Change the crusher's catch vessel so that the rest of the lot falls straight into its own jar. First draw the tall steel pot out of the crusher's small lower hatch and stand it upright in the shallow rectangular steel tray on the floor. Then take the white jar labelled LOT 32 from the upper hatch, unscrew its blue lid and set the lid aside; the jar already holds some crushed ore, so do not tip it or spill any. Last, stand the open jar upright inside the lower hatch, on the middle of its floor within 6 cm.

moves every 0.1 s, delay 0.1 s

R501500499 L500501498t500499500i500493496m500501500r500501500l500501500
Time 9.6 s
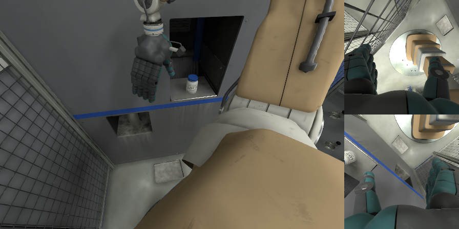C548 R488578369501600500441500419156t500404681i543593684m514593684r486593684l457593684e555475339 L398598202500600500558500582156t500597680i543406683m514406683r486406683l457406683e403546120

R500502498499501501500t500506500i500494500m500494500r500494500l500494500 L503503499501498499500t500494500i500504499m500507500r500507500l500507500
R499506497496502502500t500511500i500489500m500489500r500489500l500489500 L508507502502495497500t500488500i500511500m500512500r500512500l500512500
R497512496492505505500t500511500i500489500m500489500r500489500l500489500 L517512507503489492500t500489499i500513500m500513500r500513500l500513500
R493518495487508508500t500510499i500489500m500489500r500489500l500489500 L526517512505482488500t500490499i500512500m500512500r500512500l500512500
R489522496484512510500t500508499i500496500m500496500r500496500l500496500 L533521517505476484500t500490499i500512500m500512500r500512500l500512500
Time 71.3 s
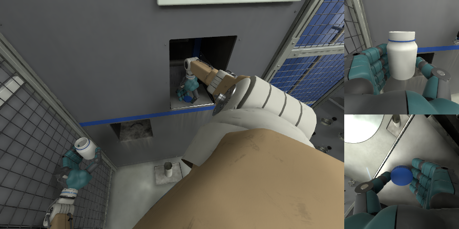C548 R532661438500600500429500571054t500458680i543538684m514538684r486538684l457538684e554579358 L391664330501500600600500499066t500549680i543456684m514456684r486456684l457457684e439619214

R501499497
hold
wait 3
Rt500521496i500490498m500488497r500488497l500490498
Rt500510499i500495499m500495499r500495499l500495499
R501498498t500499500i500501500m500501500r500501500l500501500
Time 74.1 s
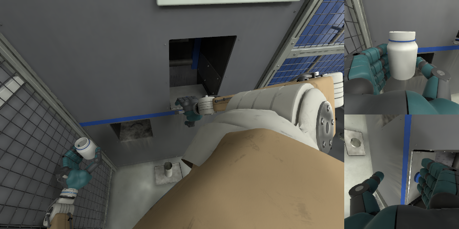C548 R521650390470575559488436576104t500434681i543564684m514564684r486564684l457564684e609562325 L391664331501500600600500499066t500549680i543457683m514457683r486457683l457457683e438618215

R462489480503495531500
R461495479499493530500
R459501477496490530500
R458507477494489528500
R455511477491488526500
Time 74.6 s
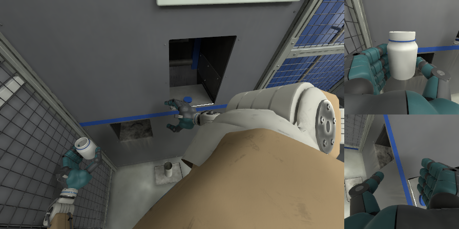C548 R499644378429545555518437575104t500434681i543564684m514564684r486564684l457564684e611579305 L391664331501500600600500499066t500549680i543457683m514457683r486457683l457457683e438618215

R451510478489487526500
R448508479488486525500
R446505480488485523500
R443502480488485520500
R442501481489485516500
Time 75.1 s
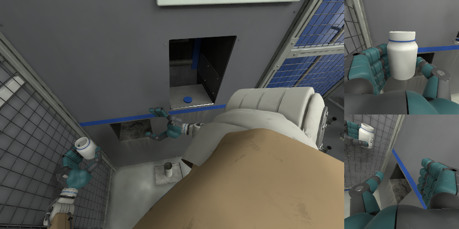C548 R472647365405512529523462590104t500434681i543564684m514564684r486564684l457564684e592607295 L391664331501500600600500499066t500549680i543457683m514457683r486457683l457457683e438618215

R441502480490484513500
R440503479490484509500
R440504478490484505500
R441505476491484501500
R442507475492484497500
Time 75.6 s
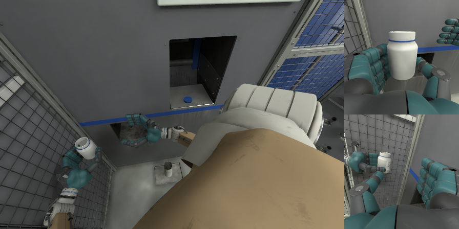C548 R440647354400492501503484599104t500434681i543564684m514564684r486564684l457564684e563622299 L392664331501500600600500499066t500549680i543457683m514457683r486457683l457457683e439619215

R446508475493485495500
R452507477494487494500
R462506481495490494500
R475504487497493495500
R486502493499496497500
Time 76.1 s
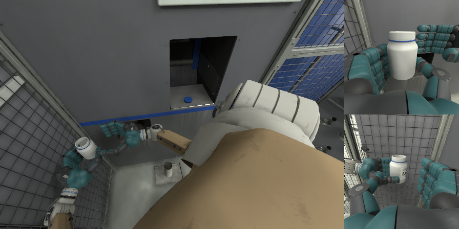C548 R415651341403497477477498597104t500434681i543564684m514564684r486564684l457564684e539625305 L392664331501500600600500499066t500549680i543457683m514457683r486457683l457457683e440619215

hold
hold
R500501499
hold
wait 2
R499501500
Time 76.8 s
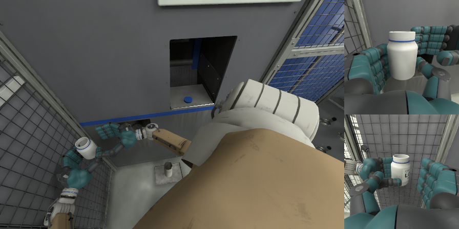C548 R411652339404500474474500596104t500434681i543564684m514564684r486564684l457564684e535625306 L392664331501500600600500499066t500549680i543457683m514457683r486457683l457457683e439619215

hold
hold
hold
R496500497t500503500i500496500m500496500r500496500l500496500
R491500496t500505500i500498500m500498500r500498500l500498500
